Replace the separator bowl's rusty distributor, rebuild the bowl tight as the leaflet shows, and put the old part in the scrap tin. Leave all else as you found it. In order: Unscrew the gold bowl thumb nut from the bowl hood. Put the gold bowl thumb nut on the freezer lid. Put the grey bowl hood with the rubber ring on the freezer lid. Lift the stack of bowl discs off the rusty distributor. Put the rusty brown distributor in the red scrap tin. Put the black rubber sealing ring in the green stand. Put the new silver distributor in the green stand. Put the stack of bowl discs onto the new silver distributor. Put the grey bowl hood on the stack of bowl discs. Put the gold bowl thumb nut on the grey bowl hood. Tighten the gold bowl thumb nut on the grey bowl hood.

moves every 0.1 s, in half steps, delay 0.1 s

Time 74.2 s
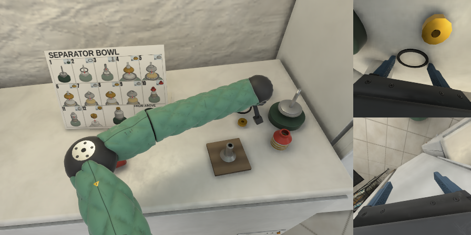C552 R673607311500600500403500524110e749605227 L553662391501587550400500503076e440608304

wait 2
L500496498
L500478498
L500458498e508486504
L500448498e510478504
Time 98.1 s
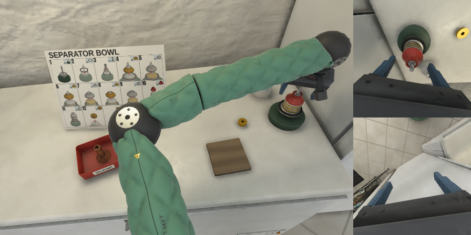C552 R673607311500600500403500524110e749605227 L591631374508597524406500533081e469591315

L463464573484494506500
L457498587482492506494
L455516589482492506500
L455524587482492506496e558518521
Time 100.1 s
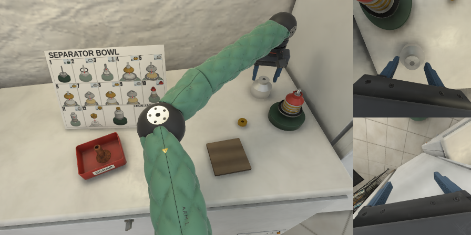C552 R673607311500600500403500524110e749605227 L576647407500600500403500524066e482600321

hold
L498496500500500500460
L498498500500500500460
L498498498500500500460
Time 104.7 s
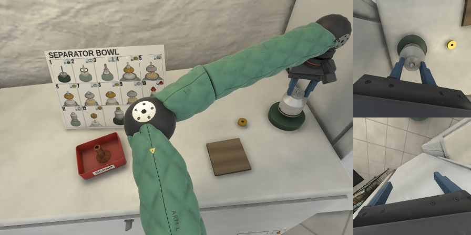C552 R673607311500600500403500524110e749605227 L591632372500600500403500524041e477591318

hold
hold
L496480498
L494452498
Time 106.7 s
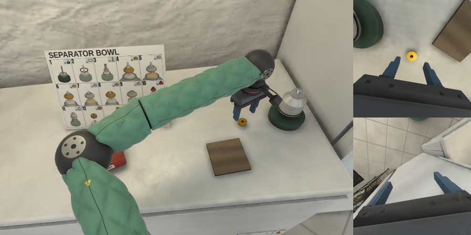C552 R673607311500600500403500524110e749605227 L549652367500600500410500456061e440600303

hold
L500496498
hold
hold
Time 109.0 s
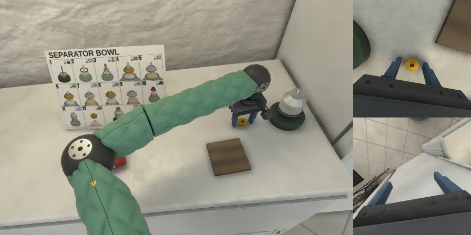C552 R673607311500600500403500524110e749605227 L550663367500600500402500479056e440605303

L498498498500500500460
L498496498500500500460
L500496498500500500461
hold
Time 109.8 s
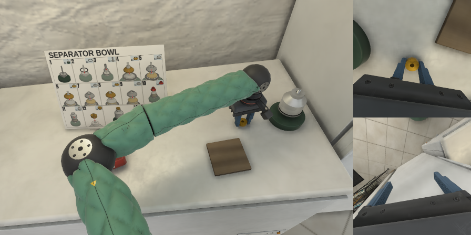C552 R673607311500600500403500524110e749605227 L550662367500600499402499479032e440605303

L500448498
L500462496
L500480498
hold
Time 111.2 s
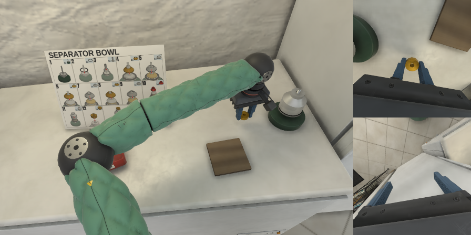C552 R673607311500600500403500524110e749605227 L549653367500600499402500479032e440601303

L512440498502490500500e522476510
L530420500502472500500e538460517
L550414505500454500500
L570420507500436500500
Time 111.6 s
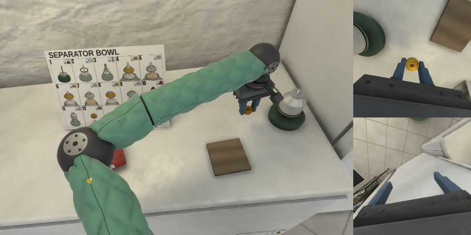C552 R673607311500600500403500524110e749605227 L552643367500600500405500470032e443596304

L580432509500426500500
L586434509500420500500e588458533
L584434509500420500500e590454529
L580436507502422500500e588460525
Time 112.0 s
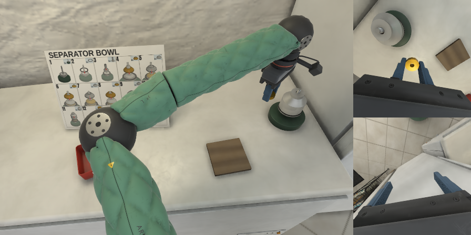C552 R673607311500600500403500524110e749605227 L569628370500600499433499426032e458587310

L578444507502424500500e588466523
L572472505502430500500e582478521
L560500507502442498500e568492519
L538524505500462498500
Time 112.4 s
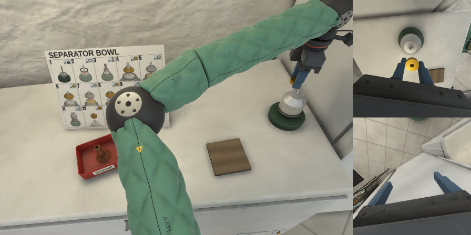C552 R673607311500600500403500524110e749605227 L586618372499600500482499402032e474578313

L512532500500484498500
L500524498
hold
L498496496500500500500
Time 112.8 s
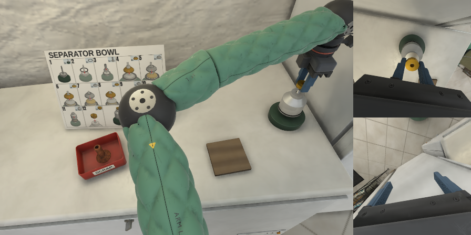C552 R673607311500600500403500524110e749605227 L591624373500600500499500400032e478579315

hold
hold
L496502500
L496504498
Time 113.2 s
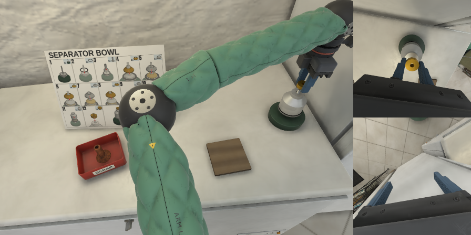C552 R673607311500600500403500524110e749605227 L591623372500600500499500400032e478579315

L496508498
L498510498
L498512498
L498512498
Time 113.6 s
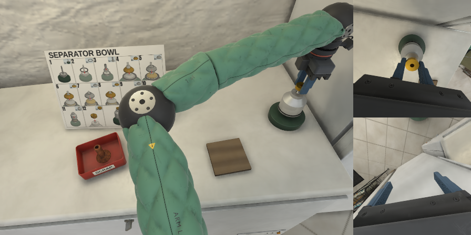C552 R673607311500600500403500524110e749605227 L591626372500600500499500400032e478581315

L498508498
hold
hold
L498498496500528500500
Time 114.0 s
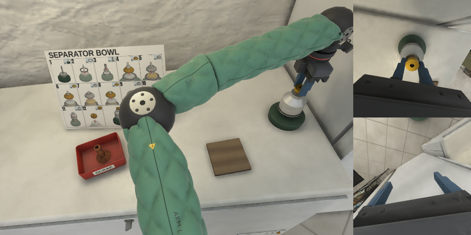C552 R673607311500600500403500524110e749605227 L591628372500600500499500400032e477582316

L498498496500560500500e512516508
L498498496500584500500
L498498496500598500500e514524510
L498498496500606500500
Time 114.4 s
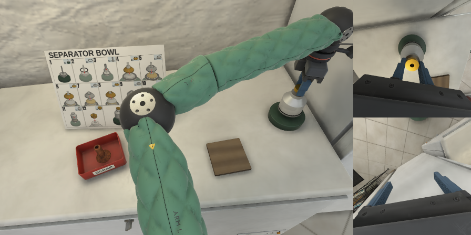C552 R673607311500600500403500524110e749605227 L591628372500600500463500407032e477583316

L498498496500610500500e514524510
L498498496500610500500
L498498496500608500500e512522508
L498498496500608500500
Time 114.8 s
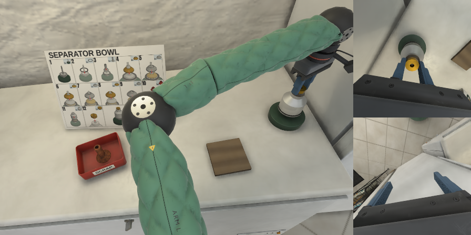C552 R673607311500600500403500524110e749605227 L591628372500600500408500461032e477587317

L498498496500612500500e514520508
L498498496500610500500
L498498496500610500500
L498498496500610500500e514520508
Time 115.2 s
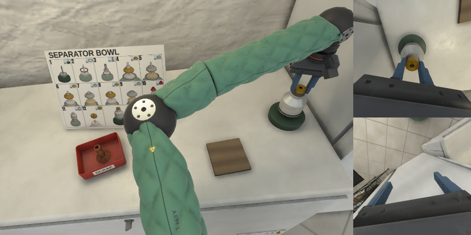C552 R673607311500600500403500524110e749605227 L591628372500600500412500547032e477591318

L498498496500610500500
L498498496500610500500e516516508
L498498496500610500500
L498498496500612500500
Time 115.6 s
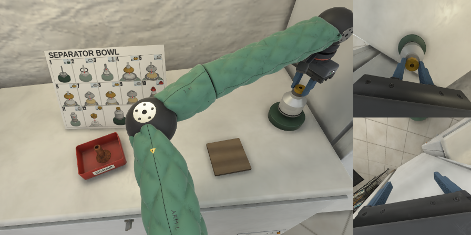C552 R673607311500600500403500524110e749605227 L591628372500600500462500593032e478592318

L498498496500610500500e516518508
L498498496500610500500
L498498496500612500500e518516508
L498498496500612500500
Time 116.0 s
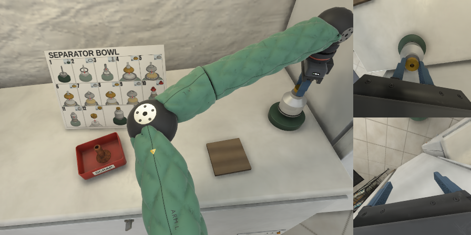C552 R673607311500600500403500524110e749605227 L591628372500600500540500592032e478595319

L498498496500612500500e514516506
L498498496500608500500
L498498496500610500500e514516506
L498498496500610500500
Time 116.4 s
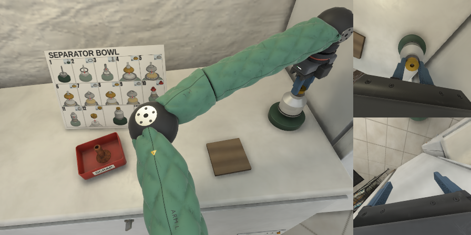C552 R673607311500600500403500524110e749605227 L591628372500600500594500535032e478597319

L498498496500604500500e514514506
L498498496500586500500
L498498496500562500500
L498498496500536500500
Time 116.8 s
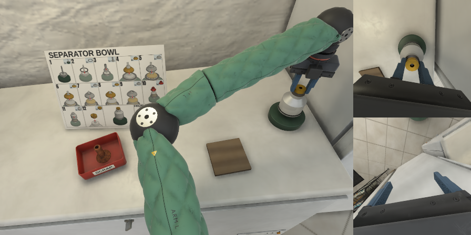C552 R673607311500600500403500524110e749605227 L591628372500600500591500459032e478599320

hold
hold
L498498496500500500515
L498498496500500500511
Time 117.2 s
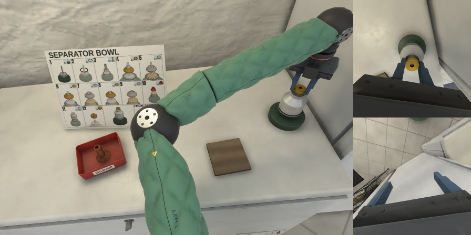C552 R673607311500600500403500524110e749605227 L591628372500600500587500450032e479599320

hold
hold
L498498500500496500500
L498498500500472500500
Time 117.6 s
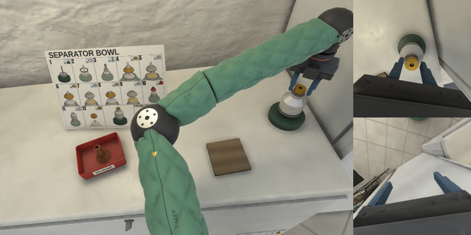C552 R673607311500600500403500524110e749605227 L591628372500600500587500450043e479599320

L498496498500444500500e510500502
L496496498500420500500
L496496498500402500500e510496502
L498496498500394500500
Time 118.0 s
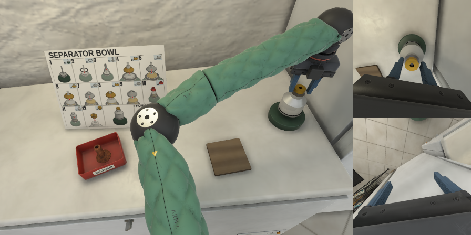C552 R673607311500600500403500524110e749605227 L591628372500600500599500485043e479599320

L498496498500394500500e512494502
L498498498500394500500
L498496498500392500500
L498496498500394500500e510496502
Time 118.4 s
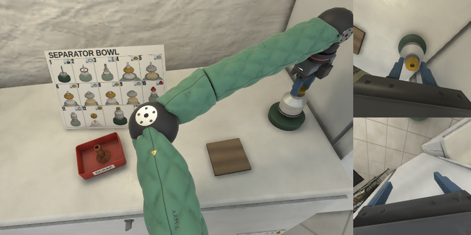C552 R673607311500600500403500524110e749605227 L591628372500600500581500559043e478596319

L498498498500392500500
L496496498500392500500e512490502
L496498498500392500500
L498496498500390500500
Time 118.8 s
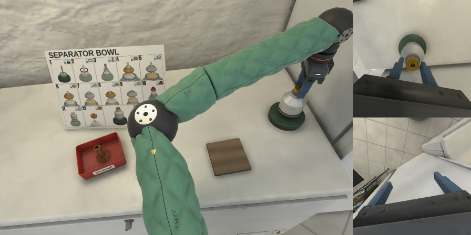C552 R673607311500600500403500524110e749605227 L591628372500600499516501599043e478594319

L498498498500392500500e512496502
L498498500500394500500
L498496498500392500500
L498496498500392500500e512494502
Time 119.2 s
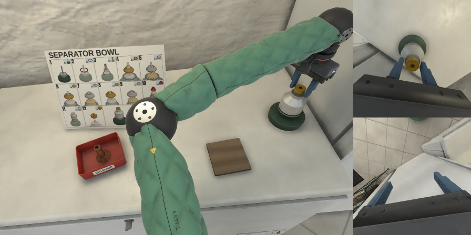C552 R673607311500600500403500524110e749605227 L591628372500600500440500580043e478592318

L496496498500392500500
L496496498500394500500e508492500
L498498498500394500500
L498496498502392500500e514490502
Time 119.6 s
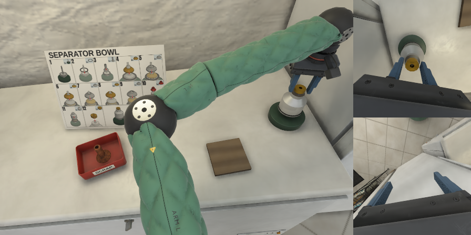C552 R673607311500600500403500524110e749605227 L591628372500600499401500514043e478589318

L498498498502394500500
L498496498500392500500e510492500
L498498498500394498500
L498496498500392498500e510490500
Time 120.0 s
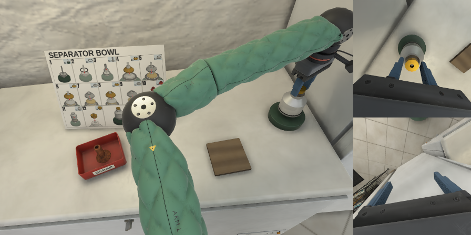C552 R673607311500600500403500524110e749605227 L591628372499600500421499439043e478586317

L496496498500396500500
L496496498500412500500
L498498498500432500500
L498498498500462500500
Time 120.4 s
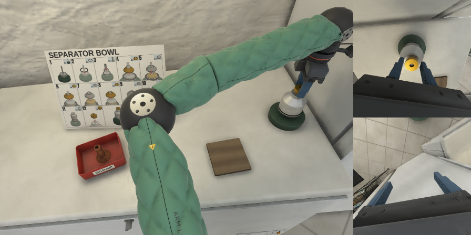C552 R673607311500600500403500524110e749605227 L591628372500600500482500402043e477583316

hold
L498496498500498500500
L498496498500500500460e514500504
L498496498500500500460
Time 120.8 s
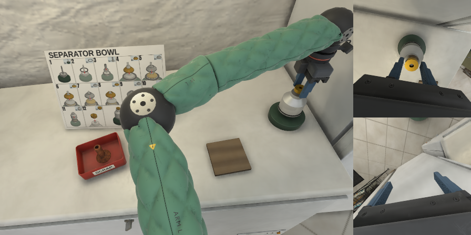C552 R673607311500600500403500524110e749605227 L591628372500600499500499400043e478582316

L498496498502500500460
L498498496500500500490
L498498496500506498490
L498498496500530498490
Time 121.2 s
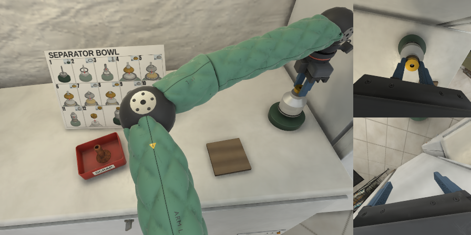C552 R673607311500600500403500524110e749605227 L591628372499600500500500400032e478581316

L498498496500556500500
L498498496500582500500e512520508
L498498496500600500500
L498498496500606500500
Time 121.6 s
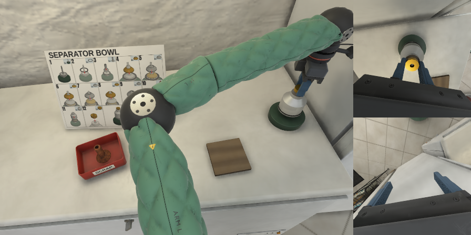C552 R673607311500600500403500524110e749605227 L591628372500600500455500411032e477584316

L498498498500612500500e510524508
L498498498500612500500
L498498498500610500500
L498498498500608500500e512522508
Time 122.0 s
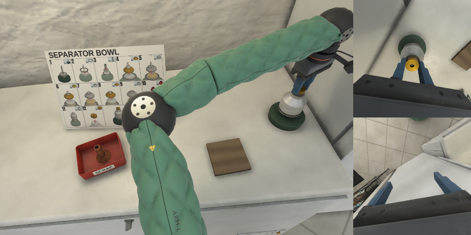C552 R673607311500600500403500524110e749605227 L591628372500600500408500461032e477587317

L498498498500606500500
L498498498500608500500
L498498498500610500500e514522508
L498498498500610500500
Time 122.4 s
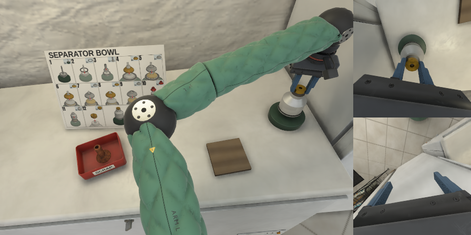C552 R673607311500600500403500524110e749605227 L591628372500600500408500539032e477590318

L498498498500608500500e516516508
L498498498500608500500
L500498496500610500500
L500498496500608500500e516520508
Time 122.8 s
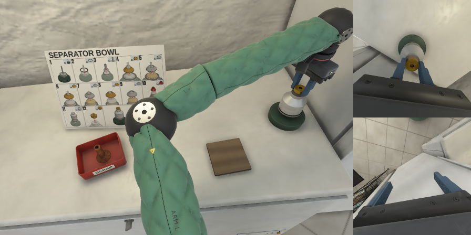C552 R673607311500600500403500524110e749605227 L591628372500600500473500596032e478594319

L500498496500608500500
L498498496500606500500e512518506
L498498496500608500500
L498498496500608500500e514514506
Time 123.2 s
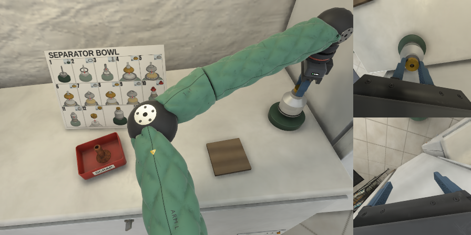C552 R673607311500600500403500524110e749605227 L591628373500600500542500591032e478595319

L500498496500608500500
L500498496500606500500
L500498496500608500500e514516506
L498498496500608500500
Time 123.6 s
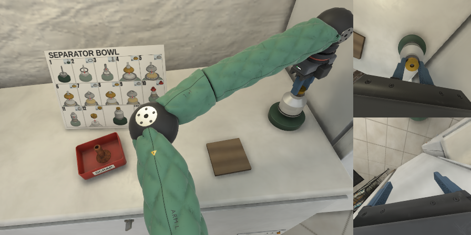C552 R673607311500600500403500524110e749605227 L591628373500600500594500534032e478598319

L498498496500602500500
L498498496500584500500e512510504
L498498496500562500500
L498498496500534500500
